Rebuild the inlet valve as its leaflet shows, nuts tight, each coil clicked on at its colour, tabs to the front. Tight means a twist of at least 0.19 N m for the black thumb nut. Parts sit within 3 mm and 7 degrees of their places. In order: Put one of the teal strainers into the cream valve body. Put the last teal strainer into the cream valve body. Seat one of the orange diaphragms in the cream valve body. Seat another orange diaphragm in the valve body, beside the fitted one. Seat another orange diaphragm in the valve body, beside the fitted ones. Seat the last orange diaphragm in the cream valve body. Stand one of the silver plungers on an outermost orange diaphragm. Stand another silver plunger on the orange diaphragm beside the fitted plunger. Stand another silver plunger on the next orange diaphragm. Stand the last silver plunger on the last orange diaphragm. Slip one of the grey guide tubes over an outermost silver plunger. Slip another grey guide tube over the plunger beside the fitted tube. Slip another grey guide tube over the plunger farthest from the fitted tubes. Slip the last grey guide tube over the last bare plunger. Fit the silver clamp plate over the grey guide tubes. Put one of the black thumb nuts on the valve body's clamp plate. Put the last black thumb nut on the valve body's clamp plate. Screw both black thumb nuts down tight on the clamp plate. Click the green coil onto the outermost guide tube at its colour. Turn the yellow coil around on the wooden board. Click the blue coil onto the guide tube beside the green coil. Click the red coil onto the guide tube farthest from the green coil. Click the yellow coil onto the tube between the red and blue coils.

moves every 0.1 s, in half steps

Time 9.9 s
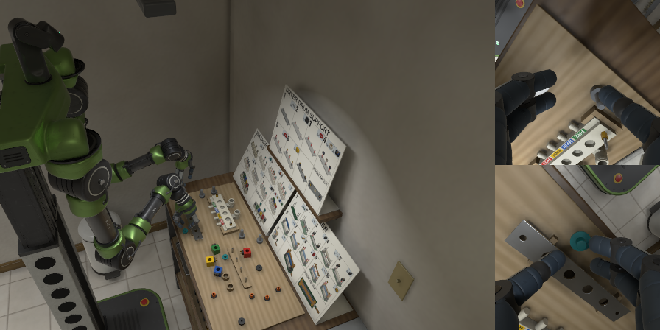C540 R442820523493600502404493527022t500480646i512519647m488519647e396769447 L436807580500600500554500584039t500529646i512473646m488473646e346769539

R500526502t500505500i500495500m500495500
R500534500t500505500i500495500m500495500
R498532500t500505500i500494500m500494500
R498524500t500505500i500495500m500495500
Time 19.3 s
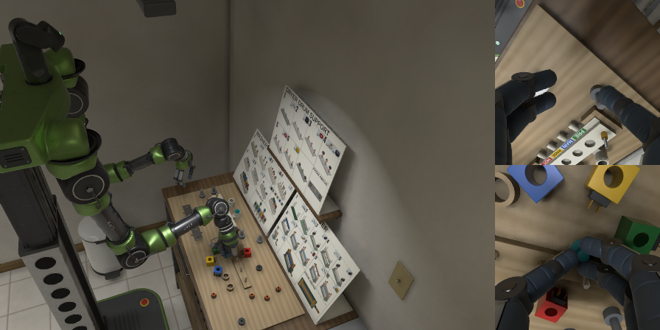C540 R487823490495600505429493571000t500492645i512511647m488506646e407767449 L436807580500600500554500584039t500529646i512473646m488473646e345769539

R500446530500492500500
R499456556500484500500
R503464584500474500500
R505470604500468502500
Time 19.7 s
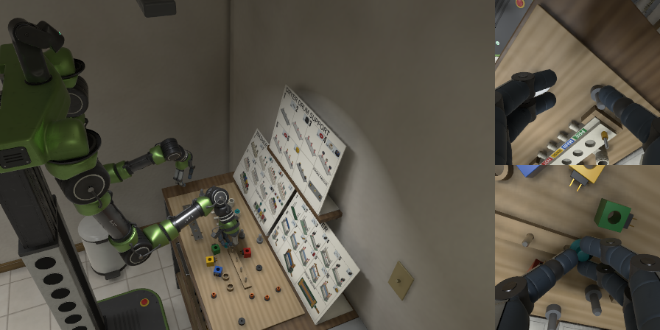C540 R488815498495600504424493564000t500492645i512511647m488506646e410766453 L436807580500600500554500584039t500529646i512473646m488473646e345769539

R507470618500464500500
R505470624502464500500
R507470626502462500500
R507472624502462500500
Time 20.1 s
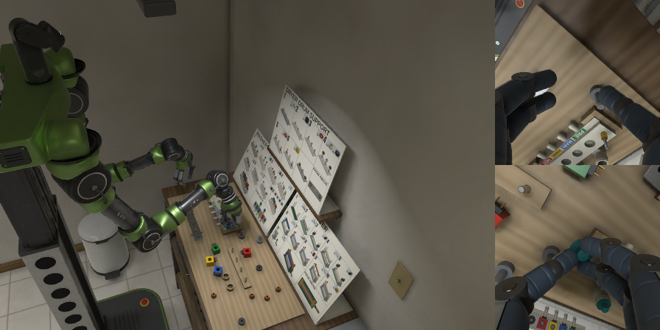C540 R489810519494600503411493546000t500492645i512511647m488506646e417762464 L436807580500600500554500584039t500529646i512473646m488473646e345769539

R507474624502462500500t500504498m500498499
R507478626502464500500t500505498i500494498m500497499
R505482626502464500500
R503488626500464500500
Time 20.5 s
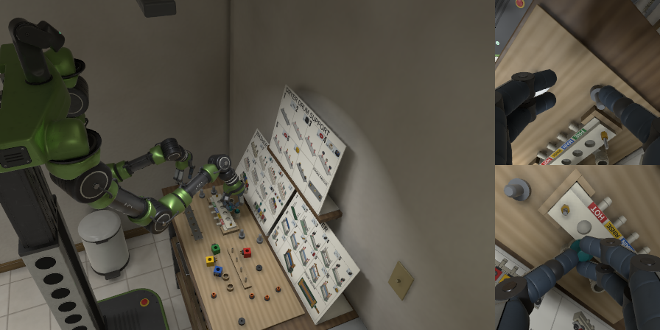C540 R490806542493600501403493525000t500492645i512511647m488505646e424754478 L436807580500600500554500584039t500529646i512473646m488473646e345769539

R503500620502464500500t500505498
R505512610502466498500
R505532588502472498500
R503546566502480498500
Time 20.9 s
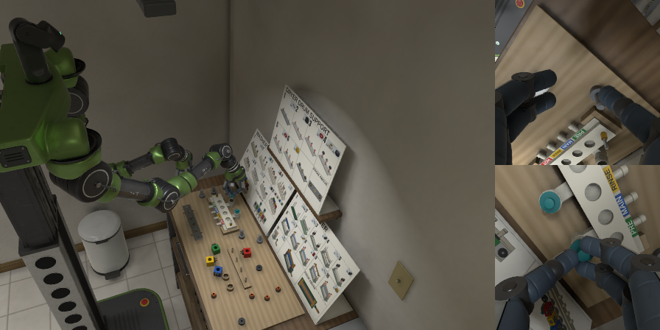C540 R491807560492600500400493506000t500493645i512511647m488505645e429743492 L436807580500600500554500584039t500529646i512473646m488473646e345769539

R502550536
R502540512502496500500
R500524498
Rt500504498i500495498m500499500
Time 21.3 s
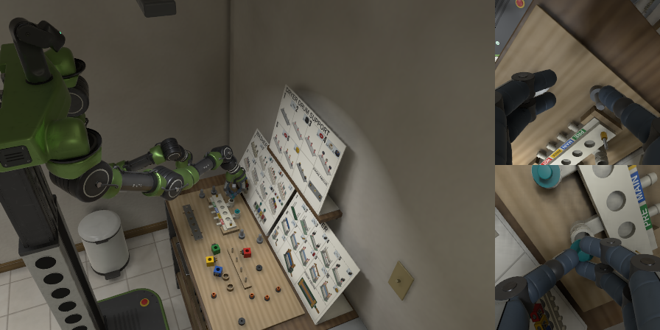C540 R492816567492600499400492499000t500493645i512511647m488505645e432736498 L436807580500600500554500584039t500529646i512473646m488473646e345769539

Rm500501500
Rm500500499
hold
Rt500503499
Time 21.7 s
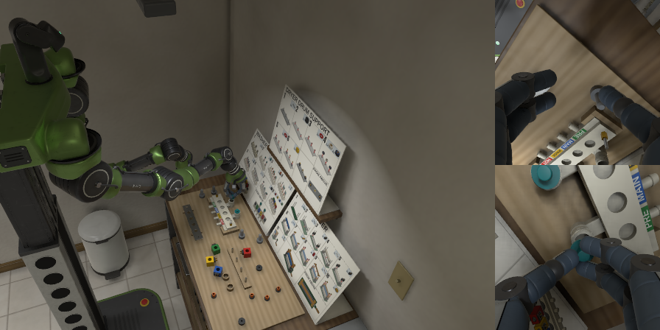C540 R492816567493600500400493499000t500493645i512511647m488505645e432736497 L435807580500600500554500584039t500529646i512473646m488473646e345769539

hold
hold
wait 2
R498498496500500498500
R496500496500500496500
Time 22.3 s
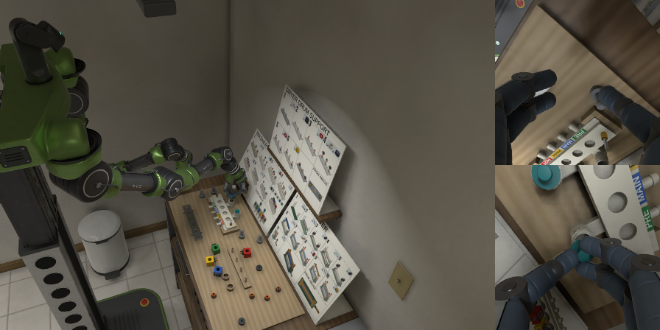C540 R492816567493600500400493499000t500493645i512511647m488505645e432737497 L436807580500600500554500584039t500529646i512473646m488473646e345769539

R494502496
R494502496
R496504496
R498508498
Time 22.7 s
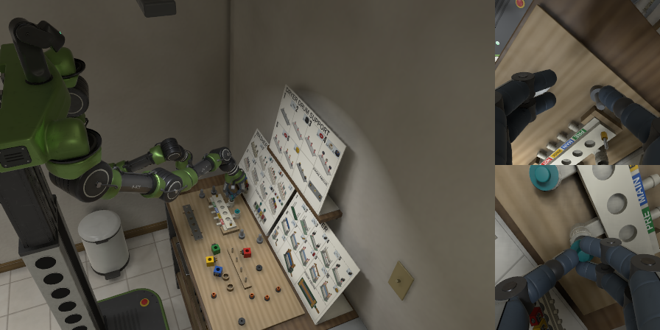C540 R491817567494600500400494499000t500493645i512511647m488505645e431738497 L436807580501600500554500584039t500529646i512473646m488473646e345769539

R500516498
R500520498
R498520496
R498514498
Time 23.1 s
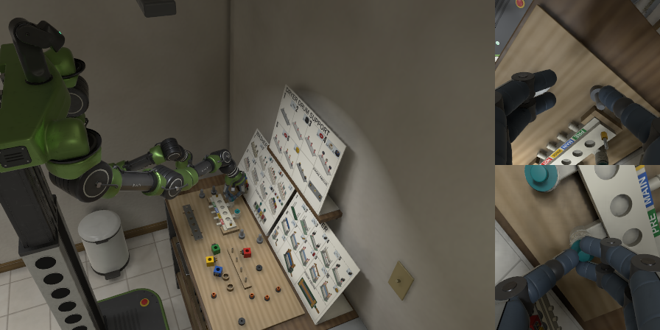C540 R491820567494600499400494499000t500493645i512511647m488505645e432735498 L436807580501600500554500584039t500529646i512473646m488473646e345769539

R498506498
Rm500500501
Rt500499499i500499499m500503501
R500502496t500492500i500504499m500509501
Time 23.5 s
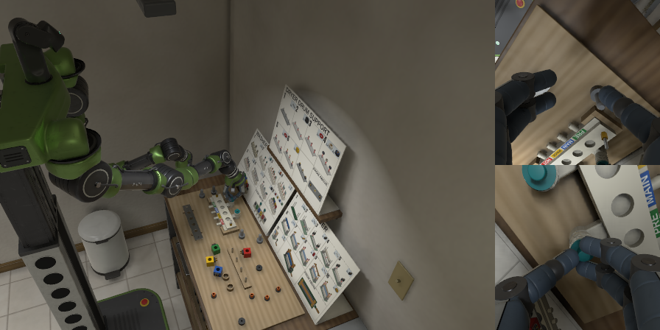C540 R491821567494600500400494499000t500492645i512511647m488505645e432735499 L435807580501600500554500584039t500529646i512473646m488473646e345769539

Rt500488500i500508500m500513501
Rt500489501i500508501m500514502
Ri500508501m500511501
Ri500507501m500508501
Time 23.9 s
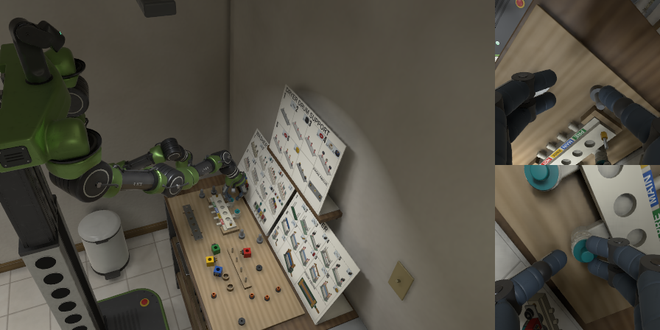C540 R491821567494600500400494499020t500481645i512517646m488518646e432734499 L436807580500600500554500584039t500529646i512473646m488473646e345769539

Rm500506501
R496498496i500504501
R496486496m500499500
R498472494i500501501m500497500
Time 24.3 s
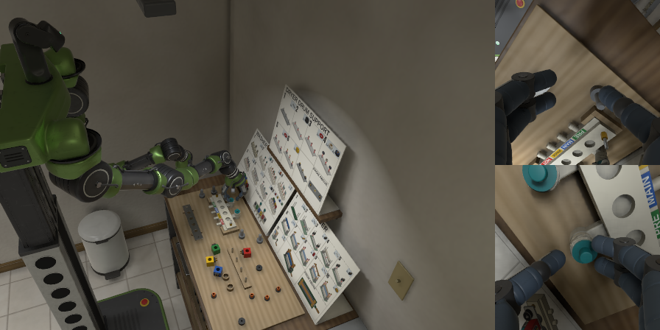C540 R491821567494600499400494499025t500480646i512522647m488523647e432735499 L436807580500600500554500584039t500529646i512473646m488473646e345769539

R498454486i500498500
R496444470
R489452436500504500500m500499500
R485466404500506502500
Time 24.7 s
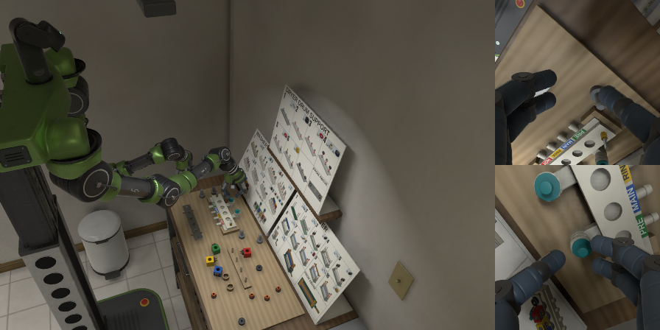C540 R491814564495600500400495499023t500480646i512521647m488520647e428744491 L436807580500600499554500584039t500529646i512473646m488473646e345769539

R481484376500506504500
R484496364500508504500
R484506360500508502500
R486510362500508502500
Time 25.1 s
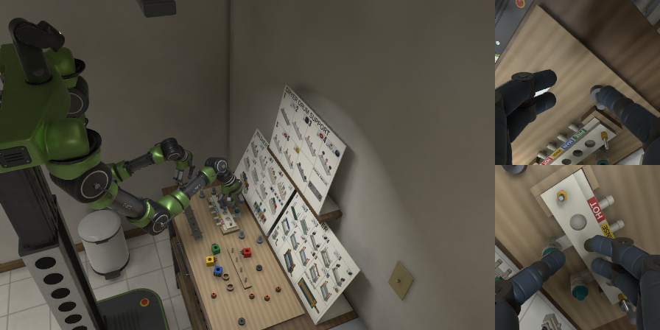C540 R488811540493600501400493504023t500480646i512520647m488520647e420758473 L436807580501600499554500584039t500529646i512473646m488473646e345769539

R486510362500508502500
R486508362498508504500
R486508360498508504500
R486510362498508502500
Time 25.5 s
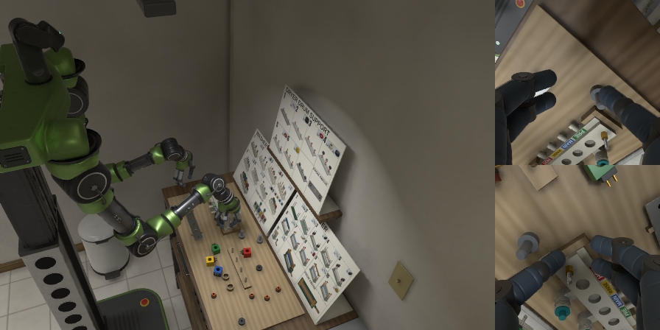C540 R486813516491600501401491509023t500480646i512520647m488520647e411765457 L436807580501600499554500584039t500529646i512473646m488473646e345769539

R488512362500508502500
R488512362500508502500
R486512364500508502500
R482512364498508502500
